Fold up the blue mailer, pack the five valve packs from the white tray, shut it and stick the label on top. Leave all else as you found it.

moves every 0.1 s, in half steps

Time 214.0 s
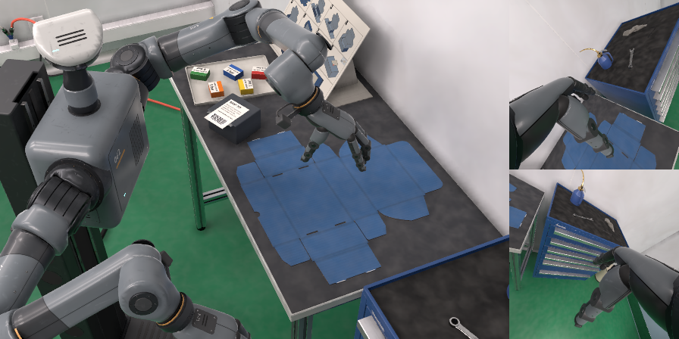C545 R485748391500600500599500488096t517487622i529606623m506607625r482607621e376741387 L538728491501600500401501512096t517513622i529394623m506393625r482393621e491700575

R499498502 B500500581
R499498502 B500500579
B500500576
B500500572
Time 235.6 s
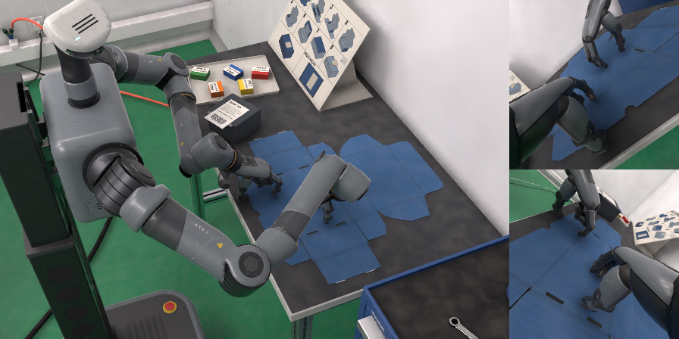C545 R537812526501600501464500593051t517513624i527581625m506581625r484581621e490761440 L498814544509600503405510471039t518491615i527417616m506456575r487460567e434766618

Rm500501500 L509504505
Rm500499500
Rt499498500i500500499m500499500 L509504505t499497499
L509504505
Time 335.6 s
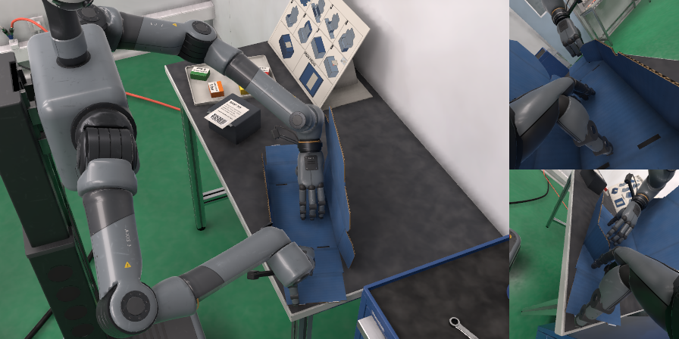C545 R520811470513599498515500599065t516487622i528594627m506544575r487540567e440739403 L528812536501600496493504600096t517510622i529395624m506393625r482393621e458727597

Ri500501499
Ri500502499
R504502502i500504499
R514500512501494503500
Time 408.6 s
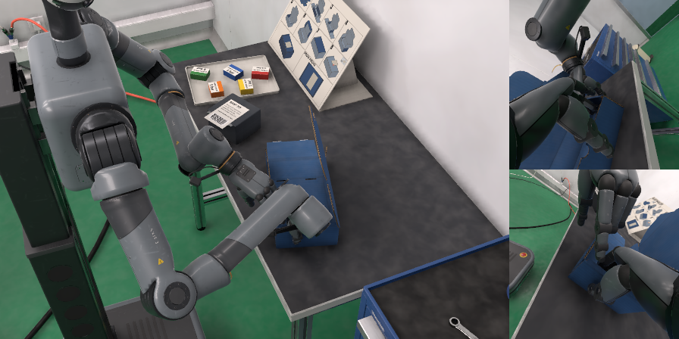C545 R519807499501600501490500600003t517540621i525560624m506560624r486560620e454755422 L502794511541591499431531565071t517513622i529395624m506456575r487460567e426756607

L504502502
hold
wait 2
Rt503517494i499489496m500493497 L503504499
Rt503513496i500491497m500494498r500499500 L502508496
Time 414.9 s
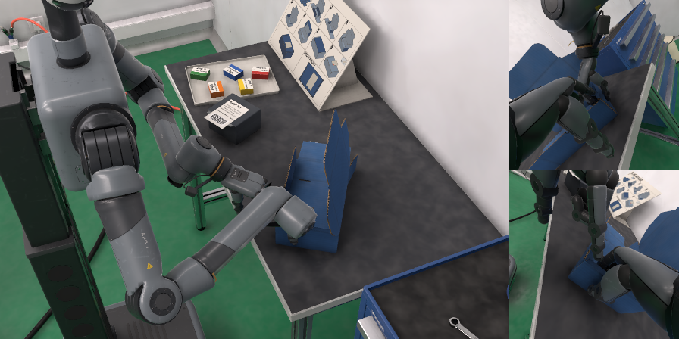C545 R519807500500600500521500598004t515538623i525558624m506559624r486559620e447758422 L498795510535594495411534531071t517513622i529395624m506456575r487460567e418764600

hold
R504510500
Ri500492497
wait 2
Rt502515495i500492497
L504502502
hold
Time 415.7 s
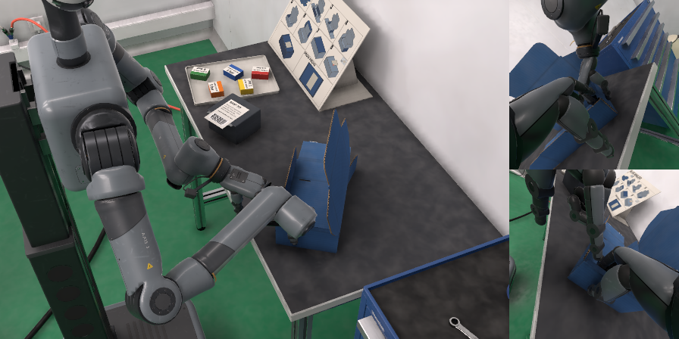C545 R519807500500600500522500598004t515538623i525558624m506559624r486559620e446759422 L498795510535594496411535530071t517513622i529395624m506456575r487460567e417765599

hold
R503510499
hold
L503504499
L501510498
L502512496
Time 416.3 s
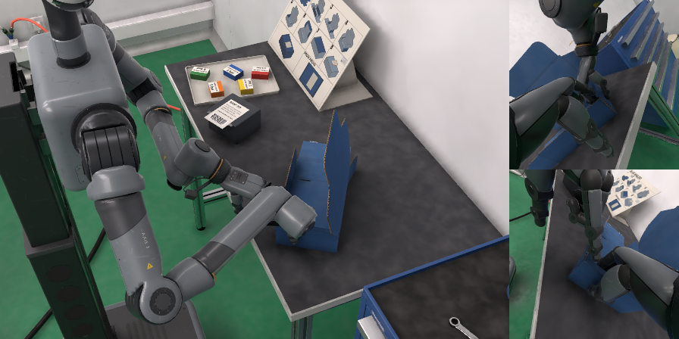C545 R519807500500600500522500598004t515538623i525558624m506559624r486559620e446759422 L498796510535594496411535530071t517513622i529395624m506456575r487460567e417765599

L503510499
Rt503515494i500493497r500498499 L504510502
L504510502
L502510501
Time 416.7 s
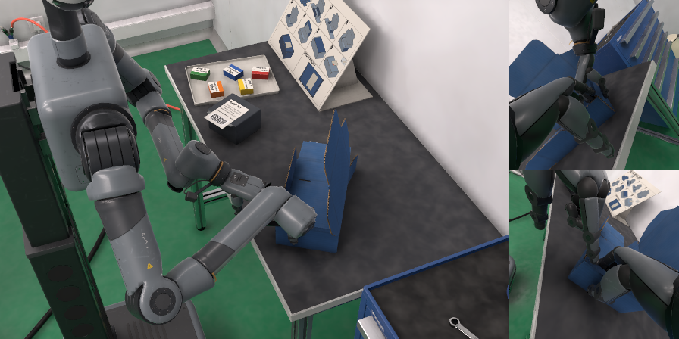C545 R519807500500600500522500598004t516538622i525558624m506559624r486559620e446759422 L498798510535593496411535530071t517513622i529394624m506456575r487460567e417765598

L502512501e501496503
L502514501
L504516502
R503510499500502500500 L504518502i500503501
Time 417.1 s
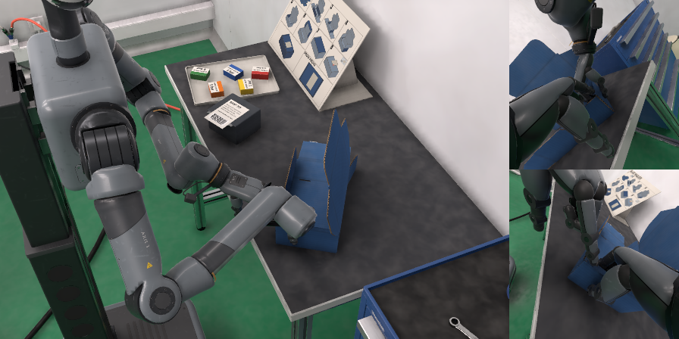C545 R519807500500600500522500598004t516538622i525558624m506559624r486559620e446758422 L498799510537593495412536530073t517513622i529392623m506456575r487460567e416765599

L503520504
L504522505i500505502
R503510499499500502500 L505522503i499507503
L505524503i499510504
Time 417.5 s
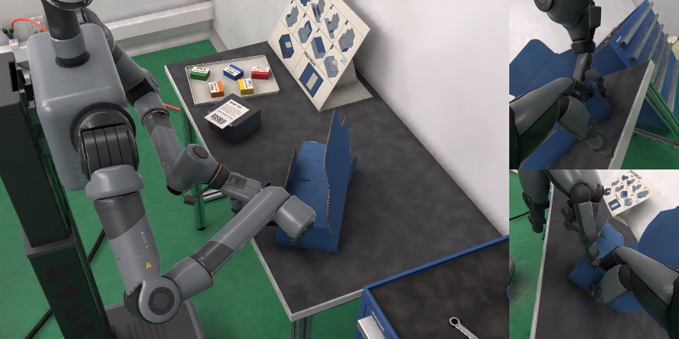C545 R519807500501600500522500598004t516538622i525559624m506559624r486559620e446758422 L498800509538592494412538530074t517513622i530388621m506456575r487460567e415765599

L504526505i499511504
L504528505i499513505
Li499514505
Li498515505
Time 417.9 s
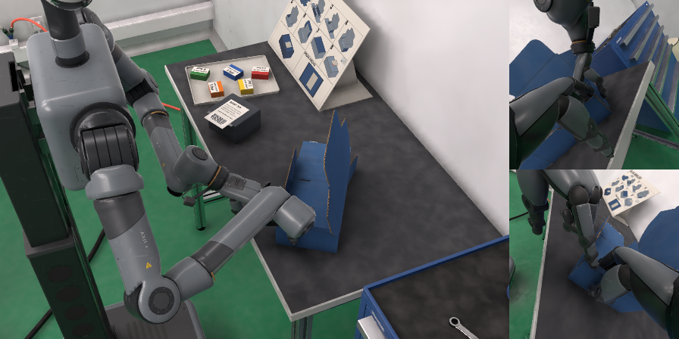C545 R519807500501600500522500598004t516538622i525559624m506559624r486559620e446758422 L498801509539592494413539530074t517513622i530389621m506456575r487460567e415766598

L505524507504498509500i498517506
Li498518506
Rt504515495i500493498 L505520507i498519506
L505512507i498520506
L504504509i498520506
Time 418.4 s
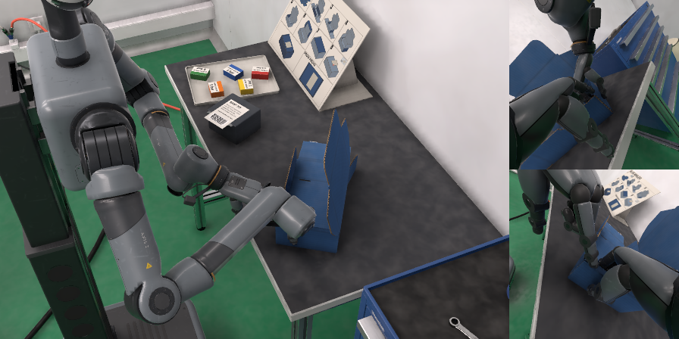C545 R519807500501600500522500598004t516538622i525559624m506559624r486559620e446758422 L498800509538592494413538530073t517513622i529391622m506456575r487460567e415766598

L504496509i498520506
L502492510i498519505
L502492510
L502496510
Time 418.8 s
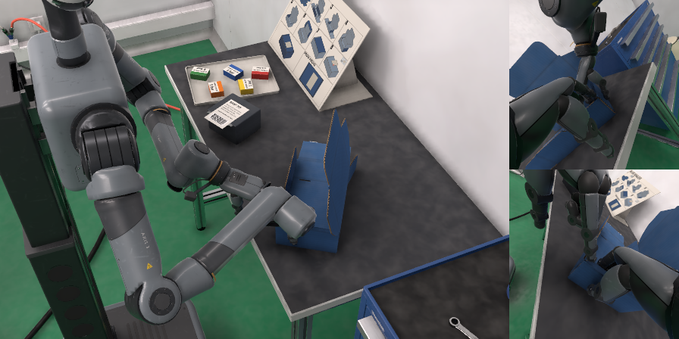C545 R519807500500600500522500598004t516538622i525559624m506559624r486559620e446758422 L498797510536593495412536530067t517513622i528403626m506456575r487460567e416765599

L503500508i499509502
Li500503501
Li500499500
Li501496499
Li501493498
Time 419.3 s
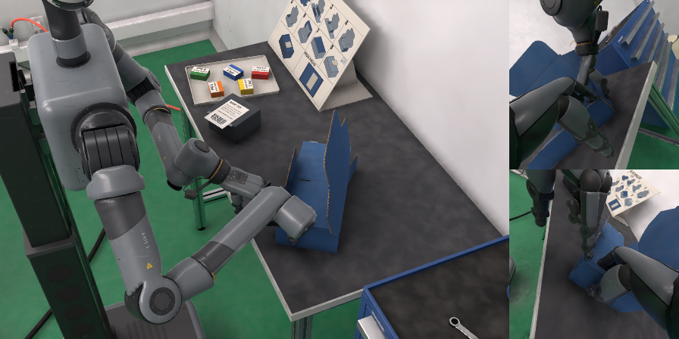C545 R519807500500600500522500598004t516538622i525559624m506559624r486559620e446758422 L498797511536593495411535530065t517513622i528407627m506456575r487460567e416765599

Li501492498
L504498502i501490497
L504492500i501489497e509496505
L503488499
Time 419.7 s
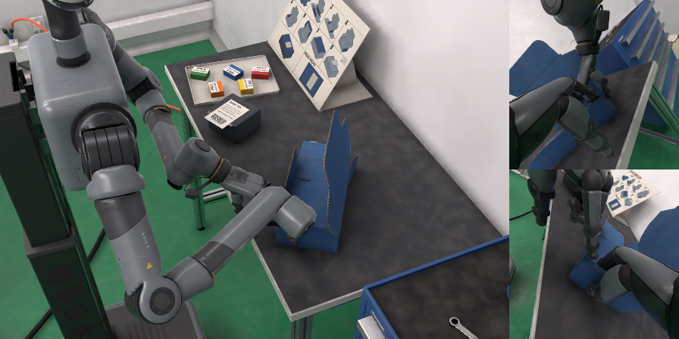C545 R519807500500600500522500598004t516538622i525559624m506559624r486559620e446758422 L498796511535593496411535530069t517513622i529399625m506456575r487460567e417765600

L504488497
L506494496i500498499
L506502496
L504506500
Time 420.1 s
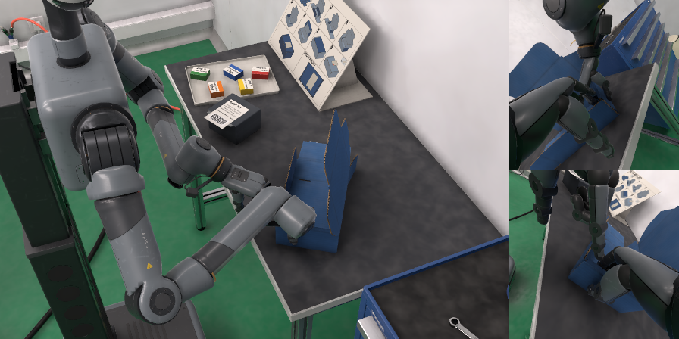C545 R519807500500600500522500598004t516538622i525559624m506559624r486559620e446758422 L499795510535593496411535530070t517513622i529397625m506456575r487460567e418764599

hold
hold
hold
L503510499
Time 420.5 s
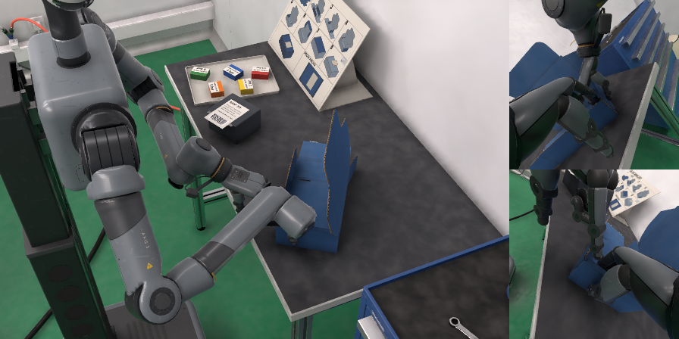C545 R519807500500600500522500598004t516538622i525559624m506559624r486559620e446758422 L499795510535593496411535530069t517513622i529399625m506456575r487460567e418764599

L503516499
L503518499
L505516498
hold
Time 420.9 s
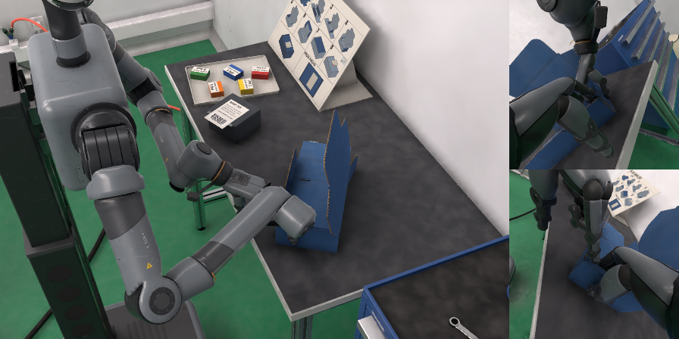C545 R519807500500600500522500598004t516538622i525559624m506559624r486559620e446758422 L499798510536593495411536530070t517513622i529398625m506456575r487460567e417765598

L503510499i501496499
Li501495498
hold
hold
L503512499i500496499
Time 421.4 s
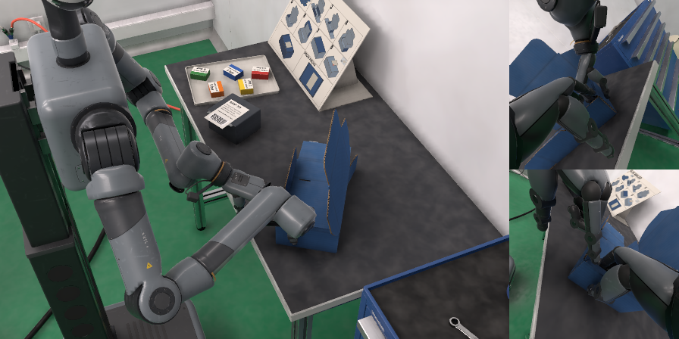C545 R519807500501600500522500598004t516538622i525559624m506559624r486559620e446758422 L499798510536593495412536530071t517513622i529396624m506456575r487460567e417765598

L503516499
L503518499
L503518499
Li500502501
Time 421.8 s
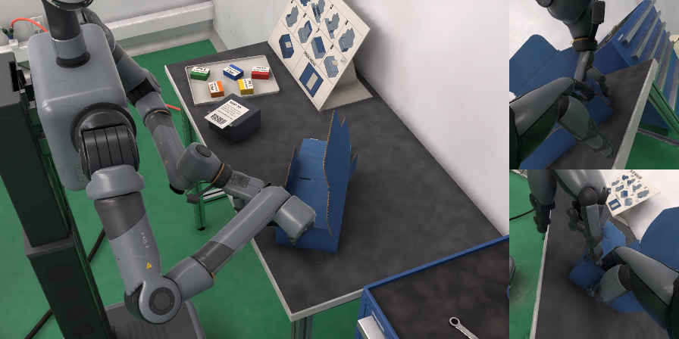C545 R519807500501600500522500598004t516538623i525558624m506559624r486559620e446758422 L499800510537593495412537529074t517513622i530390622m506456575r487460567e416765598

Li500504502
Li500505502
L504510497i499506502
Li499507503
L503516499i499508503
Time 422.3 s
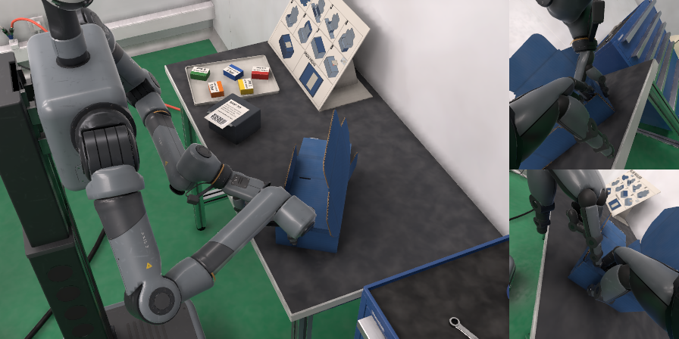C545 R519807500501600500522500598004t516538623i525558624m506559624r486559620e446758422 L499800510537593495412537529074t517513622i529390622m506456575r487460567e416766598

L503522499i499509503
L503526499
L504528502i499511504
Rt505516494i500494498r500497499 Li499513505
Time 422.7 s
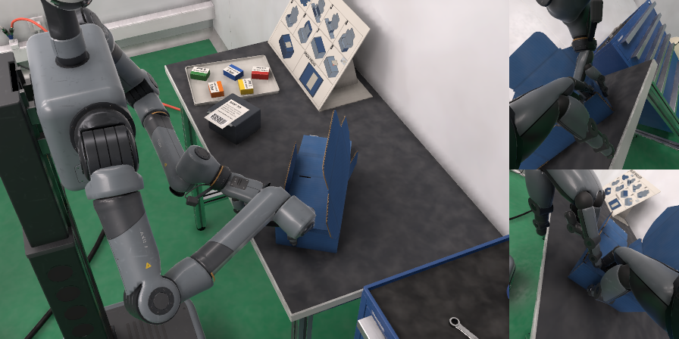C545 R519808500501600499522500598004t516538623i525558624m506559624r486559620e446758422 L499801510539592494413539529075t517513622i530388621m506456575r487460567e415766598

Li498515505
Li498517506
Li498517506
Li498518506
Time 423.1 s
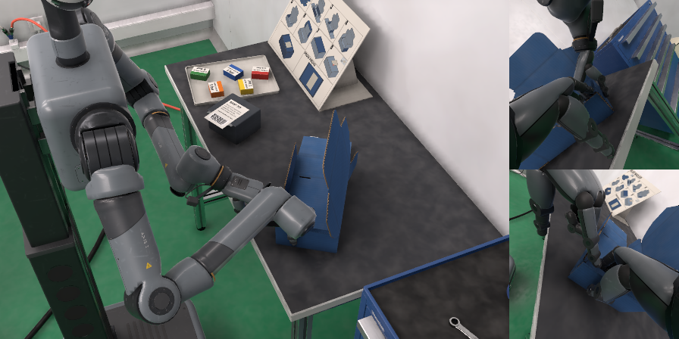C545 R519808500501600499522500598004t517538623i525558624m506559624r486559620e446758422 L500801510539592493413539529074t517513622i529390622m506456575r487460567e415766598

L502526501i498519506
R501512503 L502530501i498519506
R501514503 L502534501
R501514503 L499536502i498520506
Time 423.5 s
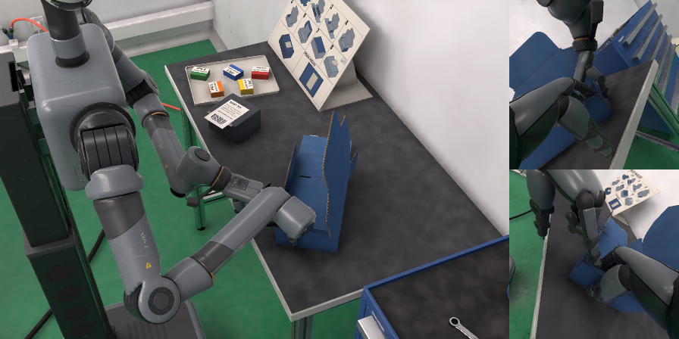C545 R519808500501600499522500598005t517537623i525558624m506559624r486559620e446758422 L500802510540591493413540529074t517513622i529390622m506456575r487460567e415766598

R501514503 L501538503i498521506
R501516503 L501540503i498523506e512496499
Li498524507
Li497526507
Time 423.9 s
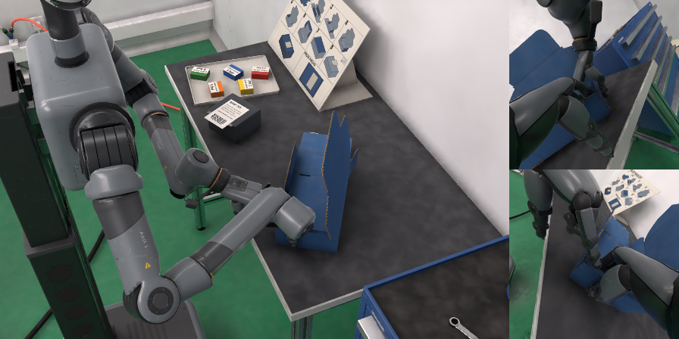C545 R519808499501600499522500598005t517537623i525558624m506558624r486558620e446758422 L499802509541591492414541529075t517513622i530388621m506456575r487460567e415766598

Li497529508
Li497530508
Li497531508
Li497531507
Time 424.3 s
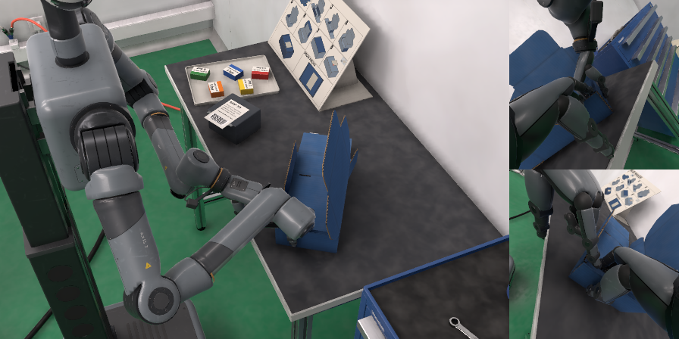C545 R519808499501600499522500598005t517537623i525558624m506558624r486558620e446758422 L500802509541591492414542528074t517513622i529390622m506456575r487460567e415766598

Li497532507
Li497532507
Li497532506
Li497532506
Li497533506
hold
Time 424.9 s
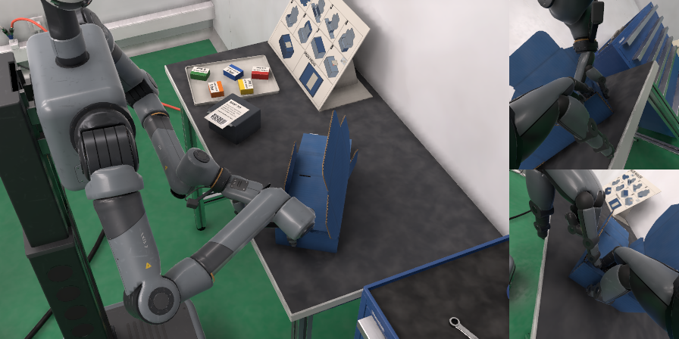C545 R519808500501600499522500598005t517537623i525558624m506558624r486558620e446759422 L500802509541591492414542528073t517513622i529392623m506456575r487460567e415766598

L499538506i497534506
Rt503517494i500494498 Li497535506
hold
Li497536505
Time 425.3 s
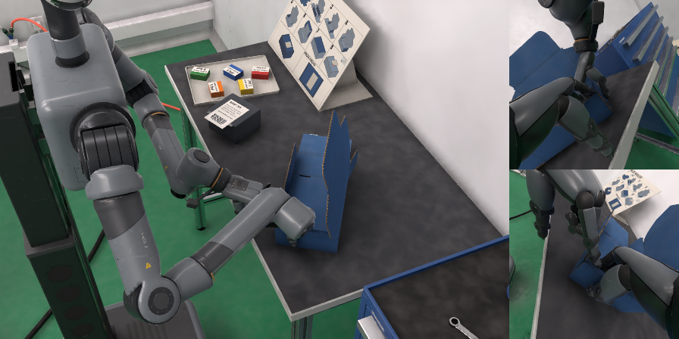C545 R519808500501600499522500598005t517537623i525558624m506558624r486558620e446759422 L500802509541591492414542528073t517513622i529392623m506456575r487460567e415766598

hold
R504512502
hold
Li496538506
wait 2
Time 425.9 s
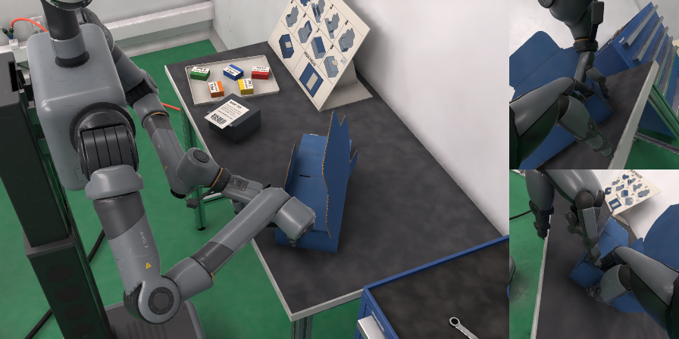C545 R519808500501600499522500598005t517537623i525558624m506558624r486558620e446759422 L500802509541591492414542528073t517513622i529392622m506456575r487460567e415766598

hold
hold
hold
R502512501 L498532504
R500512500 L498524504
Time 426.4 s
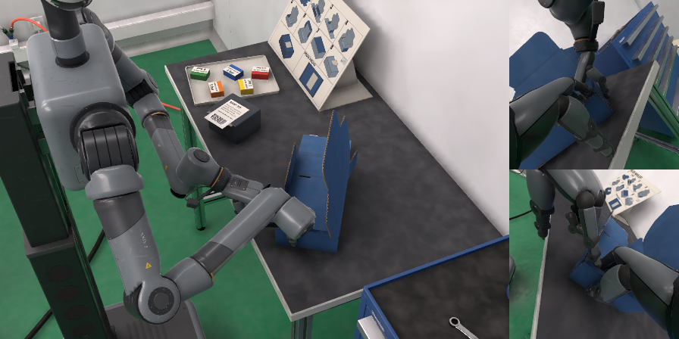C545 R519808500501600500522500598005t517537623i525558624m506558624r486558620e446759422 L500801510541591492413541528072t517513622i529393623m506456575r487460567e415766598

L500514504
L498506504
R500512500 L499496502i497533504
L500488500i497529503
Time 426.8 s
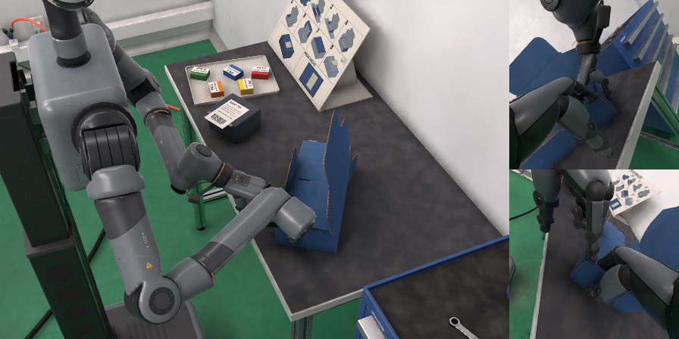C545 R519808500501600500522500598004t517538623i525558624m506559624r486559620e446759422 L500799510538592494412538529062t517513622i527414628m506456575r487460567e416765598

L500480500i498518501
R501510498 L499466502i499507500
R501508498 L496460507i500500499e513488514
R501508498t502516494 L497464514i502484498
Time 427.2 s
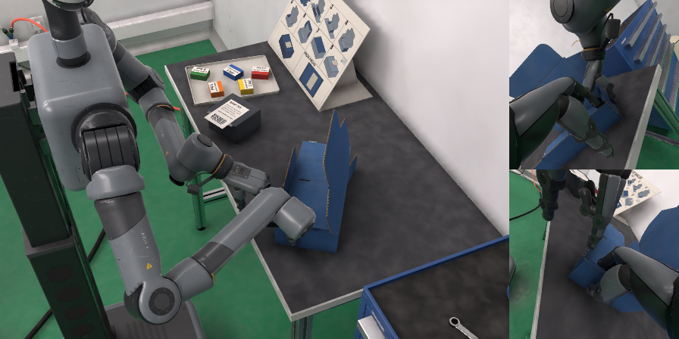C545 R519808500500600500522500598004t517538622i525559624m506559624r486559620e446759422 L500791511536593495411535530058t517513622i526421628m506456575r487460567e418764599

R501506498 L497472514i503475497
L497482514i502478496
L497490510i501487497
hold
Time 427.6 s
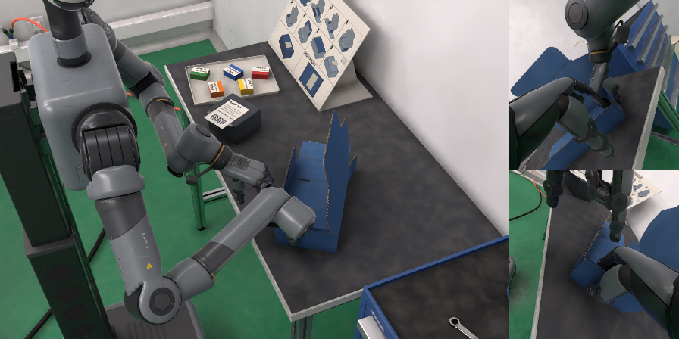C545 R519808500500600500522500598004t517538622i525559624m506559624r486559620e446759422 L499788514535593496411535530071t517513622i529396624m506456575r487460567e418763602

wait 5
L499502497
hold
hold
L502500501
hold
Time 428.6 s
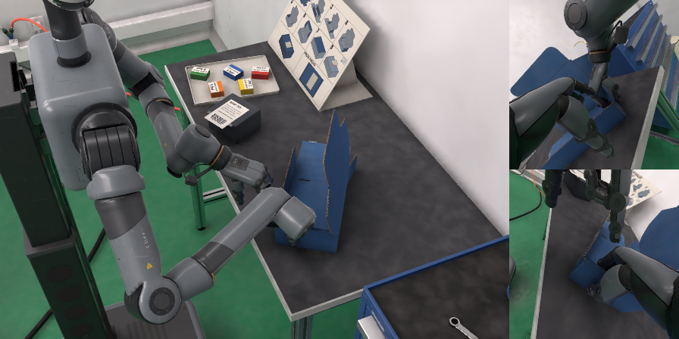C545 R519808500500600500522500598004t517538622i525559624m506559624r486559620e446758422 L499788514535593496411535530071t517513622i529395624m506456575r487460567e418763602

R502508501 L501492507
R502510501500498500500 L502484514
R504510502500494500500 L504474522
R508508502499490502500 L505466530
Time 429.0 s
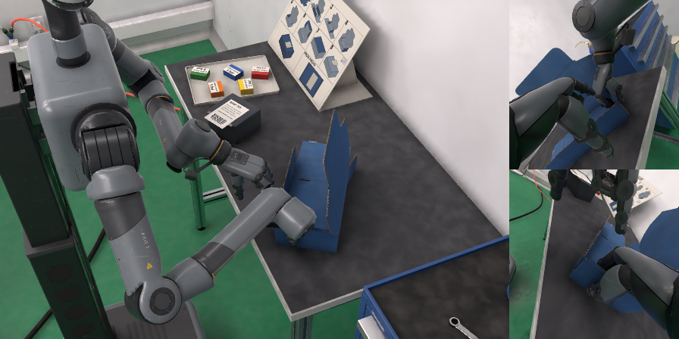C545 R519808500501600500520500598004t517538622i525559624m506559624r486559620e447758422 L499784516535593496411535530071t517513622i529395624m506456575r487460567e418762604

R512508504499488502500 L505464534
R514508503499486502500 L505466534e501482530
R513508500499482502500t501515494r500497499 L502472530500496500500e498486521
R515508501500478500500 L500480527500490500500e495496511
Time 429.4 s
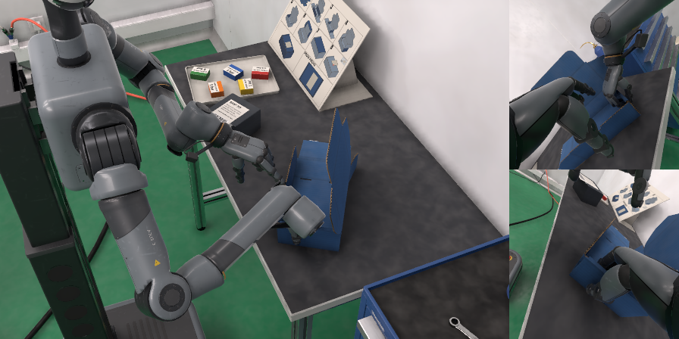C545 R521808501500600500509500600004t518538622i525560624m506559624r487557619e452757423 L499777523535593496411535529071t517513622i529395624m506456575r487460567e418758610

R517508502500476500500 L500484522498486499500
R520508501500474500500t500514495i500491497 L499488520498482499500
R521508502500472500500t498514495i500490497r500501501 L500490518498482499500
R521506504499470502500 L500492518498482499500
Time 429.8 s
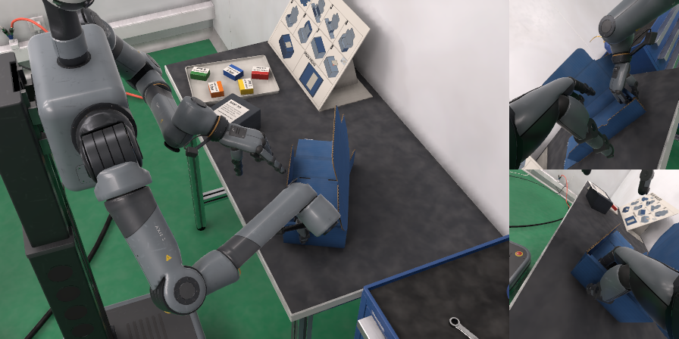C545 R525809501500600500490500599004t518539622i525561625m506558624r487556619e459756426 L499774528537593499408536518071t517513622i529395624m506456575r487460567e415760609

R521508502497470501500 L498492517498482499500
R521508502498470499500 L498492517500482500500
R521508502500468500500 L498492517500482500500
R521508502499468502500 L499494515498482499500
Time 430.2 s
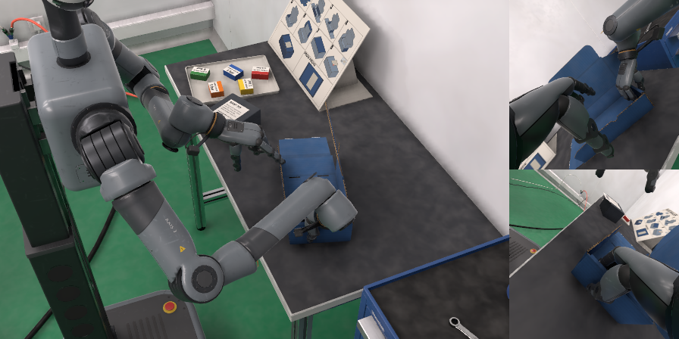C545 R529809502500600500468500595004t518539622i525561625m506558624r487557620e468753431 L498772532537593503407537505071t517513622i529395624m506456575r487460567e414762607

R521508502499468502500 L500494513498482499500
R521508502500470500500 L498496513498482499500
R522508500498472499500i500488496r500499500 L498498513500482500500e501504489
R520508501498472499500 L498498513500482500500e504504488
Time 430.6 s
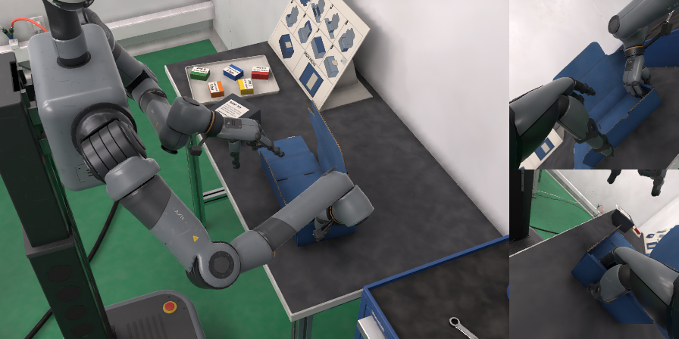C545 R533809503500600500448500586004t518539622i525562625m506558624r487557620e476751437 L497771535537593506408537492071t517513622i529395624m506456575r487460567e413763604

R520508501498474499500 L499496511498482499500
R518508500499476502500 L497498510498482499500
R516508499500480500500 L498498508500484500500
R513508500498482499500 L496498507500484500500
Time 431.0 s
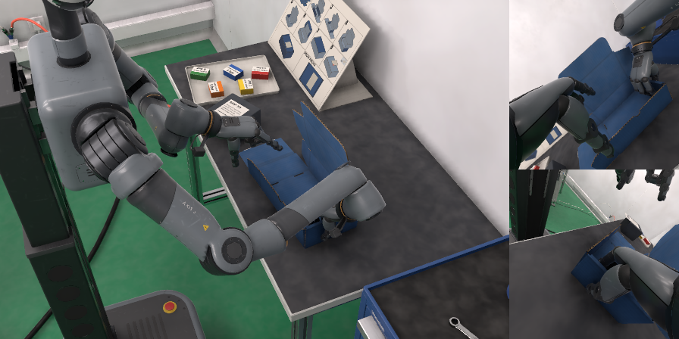C545 R536809503500600500435500576004t518539622i525561625m506558624r487556620e482748443 L496770538536593510410538479071t517513622i529395624m506456575r487460567e413765601

R511508501498484499500 L495498504498482499500
R509508500500488500500 L496500503498482499500
R507508499500492500500t497514495i500488496r500499500 L498502504500486500500
R504508497497494501500 L499500502500490500500
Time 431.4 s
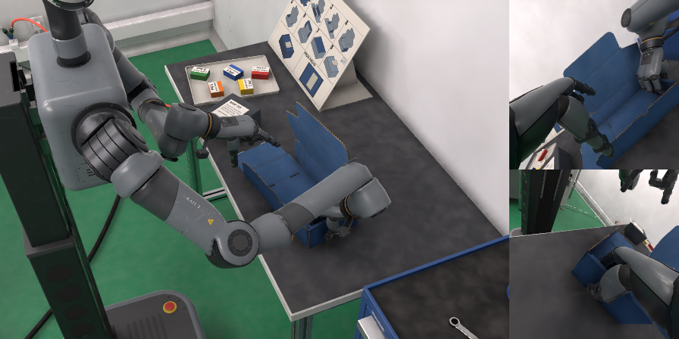C545 R538809503500600500428500570004t518539622i525562625m506558624r487556620e484747446 L495770539536592514413538468071t517513622i529395624m506456575r487460567e413767596

R504508497 L500500500500494500500
hold
hold
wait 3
L504500500
